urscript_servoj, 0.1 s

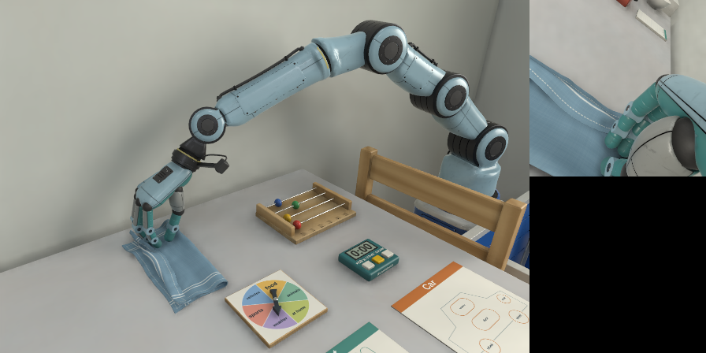R joints -73 49 1 65 23 28 -34, 465 908 758, 0 6 -100, 0 100 6, 10, tips 18 44 147, 25 72 149, 5 71 149, -15 72 145, -33 74 130. Camera -239 1174 1267, 71 -55 -45, -61 -79 1
servoj([-1.2781, 0.8547, 0.0140, 1.1400, 0.4080, 0.4861, -0.5925])
rq_move(233)
set_thumb([0.018, 0.044, 0.147])
set_index([0.025, 0.072, 0.149])
set_middle([0.005, 0.071, 0.149])
set_ring([-0.015, 0.072, 0.145])
set_little([-0.033, 0.074, 0.130])

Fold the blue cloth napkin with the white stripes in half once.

servoj([-1.2817, 0.8792, 0.0064, 1.1108, 0.3935, 0.4985, -0.5745])
rq_move(206)
set_thumb([0.018, 0.033, 0.149])
set_index([0.025, 0.073, 0.149])
set_middle([0.005, 0.073, 0.149])
set_ring([-0.015, 0.074, 0.145])
set_little([-0.033, 0.076, 0.130])
